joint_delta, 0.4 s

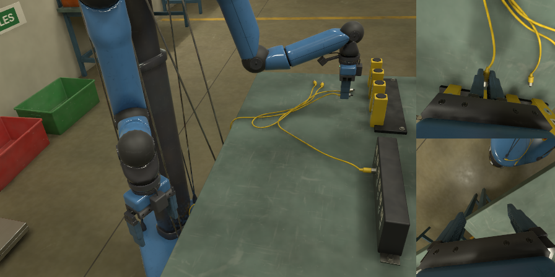R joints 33 -5 120 0 -115 -33, 338 -383 890, 0 0 -100, 0 100 0, 94. L joints 38 9 99 0 -109 -12, 403 465 869, 0 -1 -100, -43 90 0, 13. Torso joints 714. Base. Camera 885 -717 1530, -59 58 -55, 74 66 -10

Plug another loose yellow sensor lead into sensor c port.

R500500501500500500500 L493561393495550490487 B500500500
